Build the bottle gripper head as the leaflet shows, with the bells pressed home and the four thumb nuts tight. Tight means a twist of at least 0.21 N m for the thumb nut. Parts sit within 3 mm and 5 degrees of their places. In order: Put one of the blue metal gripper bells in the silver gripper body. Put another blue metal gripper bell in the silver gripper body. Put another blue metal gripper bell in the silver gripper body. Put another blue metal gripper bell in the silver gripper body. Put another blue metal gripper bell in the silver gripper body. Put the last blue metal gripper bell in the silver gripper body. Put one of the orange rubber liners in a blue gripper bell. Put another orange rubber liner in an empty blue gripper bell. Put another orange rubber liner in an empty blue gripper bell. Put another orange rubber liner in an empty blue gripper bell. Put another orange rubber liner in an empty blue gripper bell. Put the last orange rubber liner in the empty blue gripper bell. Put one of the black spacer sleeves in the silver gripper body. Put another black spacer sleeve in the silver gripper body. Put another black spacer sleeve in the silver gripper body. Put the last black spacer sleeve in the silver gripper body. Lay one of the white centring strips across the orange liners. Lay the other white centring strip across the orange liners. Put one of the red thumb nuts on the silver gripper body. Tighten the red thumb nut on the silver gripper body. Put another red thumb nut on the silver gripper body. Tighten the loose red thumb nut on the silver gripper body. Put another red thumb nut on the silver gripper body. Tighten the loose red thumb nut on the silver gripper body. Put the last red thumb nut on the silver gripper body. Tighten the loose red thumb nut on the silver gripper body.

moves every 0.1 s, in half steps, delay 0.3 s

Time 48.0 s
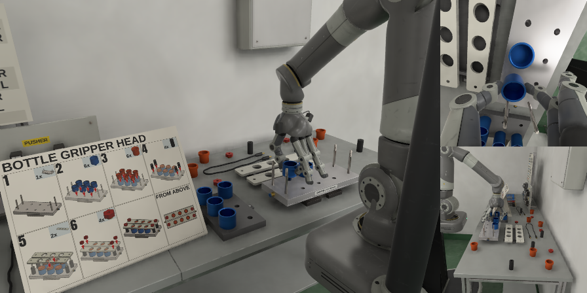C521 R552601482501600499562498421038t500468675i530602674m500530678r470595676e586482406

R501510498
hold
hold
hold
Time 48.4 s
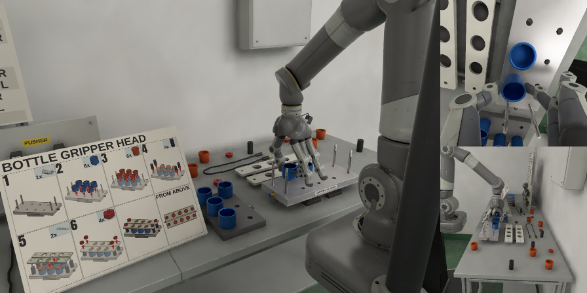C521 R552603482501600499562499421038t500468675i530602674m500530678r470595676e586482407

R501504498
R501506498
R501510498
R502514497
R502516497
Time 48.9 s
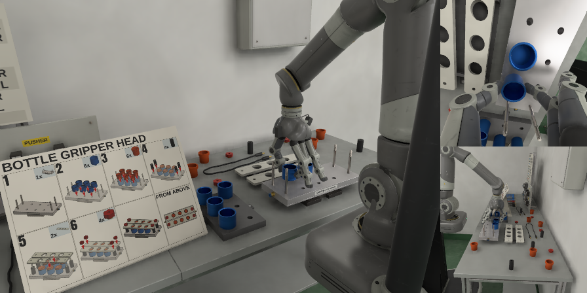C521 R552604482501600499562499421038t500468675i530602674m500530678r470595676e586482407

R501518498
R501520498
R501520498
R501520498
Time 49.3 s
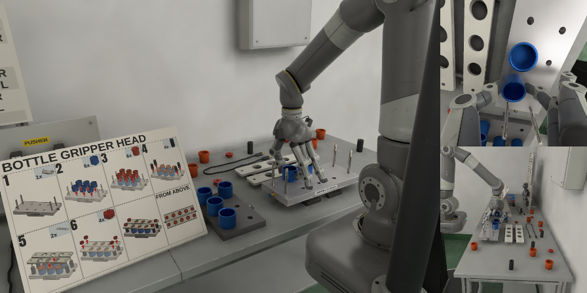C521 R552606483501600499562499421038t500469675i530602674m500530677r470595676e585482408

R501522498
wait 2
R501518498
R500512497
R502506497
R502500497
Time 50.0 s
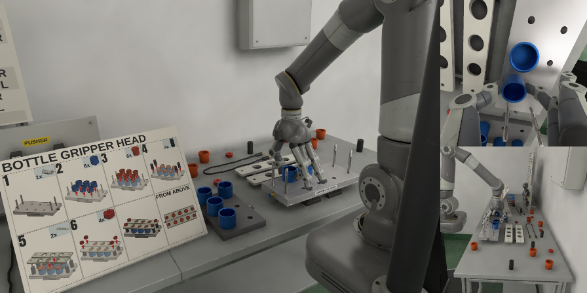C521 R552606483501600499562499421038t500469675i530602674m500530677r470595676e585482409

R502496497
R502494497
hold
R501494498
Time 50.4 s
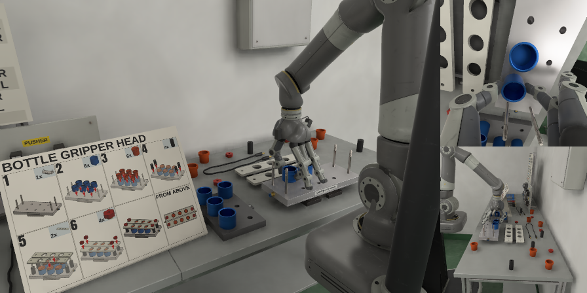C521 R552605482501600499562499421038t500468675i530602674m500530678r470595676e586482408

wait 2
Rt500515495i500503498m500477492
Rt500500501i500501500m500499500
Rt500499500m500501500
Rt500498500m500502500
Rt500497499m500503499
Rt500493499i500507496m500508499r500508496
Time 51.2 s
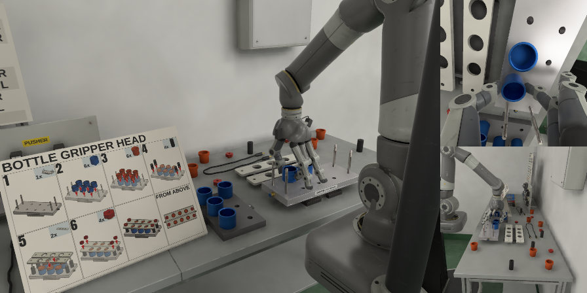C521 R552605482501600499562499421041t500466676i530601675m500531678r470595676e586482408

Rt500489500i500513491m500510500r500517491
Rt500492500i500511492r500517490
Rt500496500i500510492r500516489
Rt500499500i500511491r500514490
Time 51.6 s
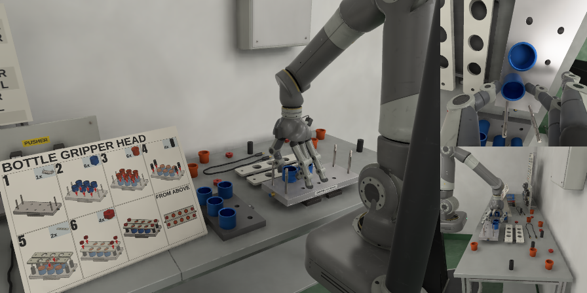C521 R552604482501600499562498421052t500461675i530605672m500536678r470599674e586482408

Ri500510492
Rr500506495
Ri500503497r500502498
hold
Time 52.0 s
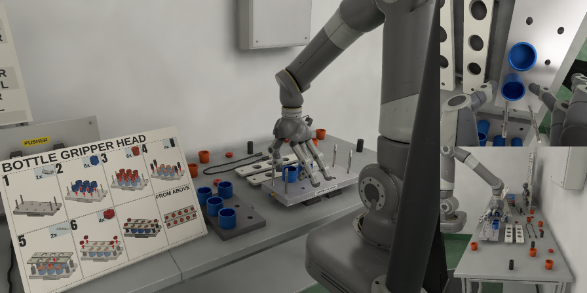C521 R552605482501600499562498421063t500455676i530620661m500542678r470621660e586482408

Ri500501499r500504496
R500498500
R503492500
R503480500
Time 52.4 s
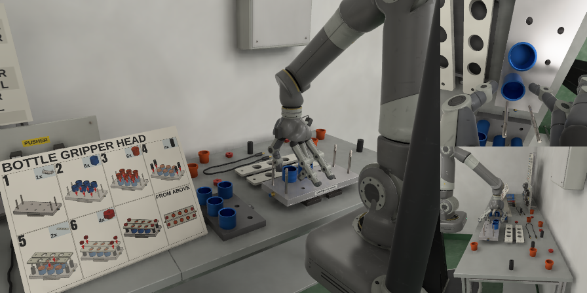C521 R552605482501600499562498421063t500455676i530624657m500542678r470621660e586482408

R498468499
R494454498
R490442500
R480438497500498500500
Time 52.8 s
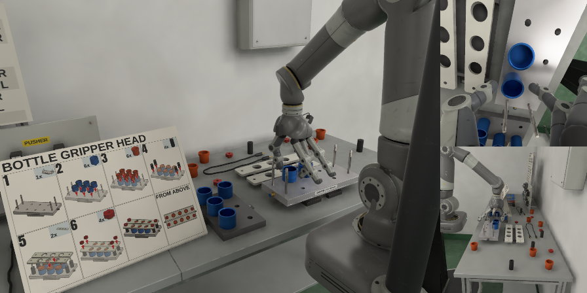C521 R552600482501600499562499421063t500455676i530625657m500542678r470622660e587481405

R462444496500494500500
R444460494500492500500
R425482492500488500500
R412494493499486502500
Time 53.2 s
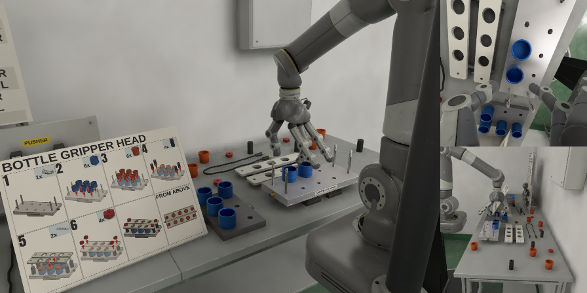C521 R547588481501600500563499423063t500455676i530625657m500542678r470622660e588481400

R405496495499484502500
R404500494502484501500
R407510489502486501500
R415522482500488503500
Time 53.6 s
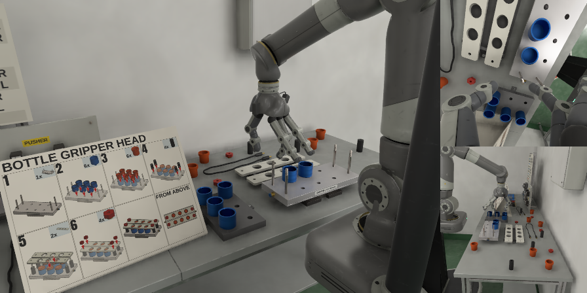C521 R529585480501600499571499430063t500455676i530625657m500542678r470622660e584482406

R422532480500488503500
R433542479500490503500
R448550480502494501500
R463554482502496501500
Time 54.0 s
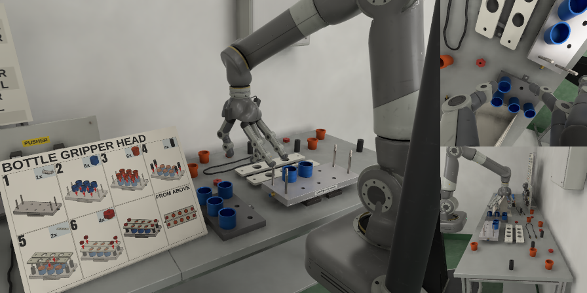C521 R510589476501600500578499437063t500455676i530625657m500542678r470622660e577483415

R479554488
R488552496500498503500
R496546502
R502540501
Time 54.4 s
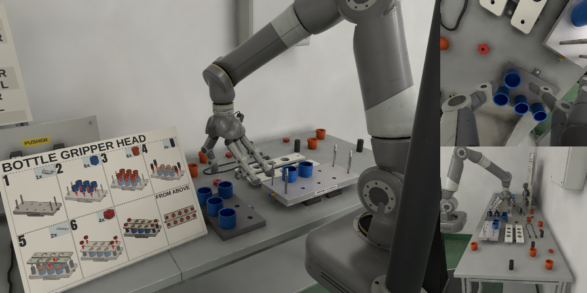C521 R501601472501600500580499440063t500455676i530625657m500542678r470622660e571485422

R503530500
R503520500
R503512500
R503506500
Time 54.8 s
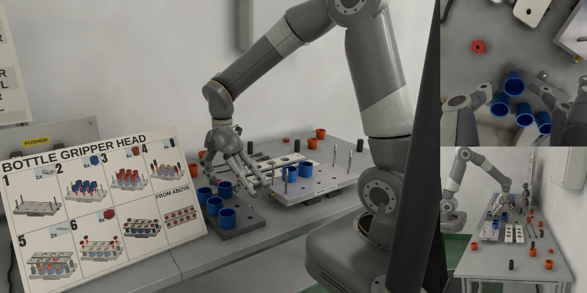C521 R500609473500600500580500440063t500455676i530625657m500542678r470622660e569487425

hold
R500500500
hold
hold
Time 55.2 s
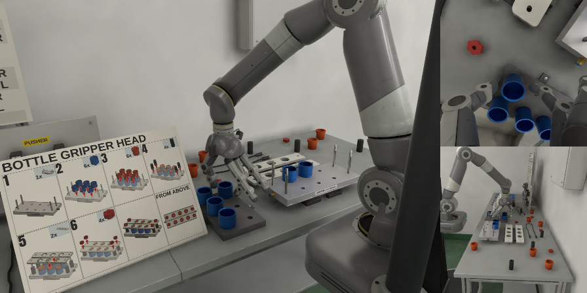C521 R501611473500600500580500440063t500455676i530625657m500542678r470622660e568487426

Rt500505500m500495500r500503497
hold
Rm500495500
Rt500505500m500495500
Rt500505500m500495500
Rm500495500
Rt500505500m500495500
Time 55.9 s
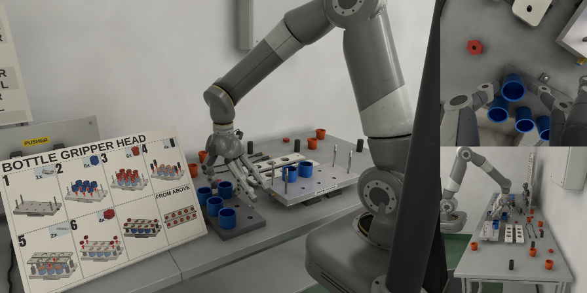C521 R501611473500600500580500440054t500460676i530625657m500537678r470621660e568487426

Rt500505500m500495500
Rt500501500m500499500
Rt500510498i500497503m500484495r500502498
Rt500520493i500493506m500467487r500499501
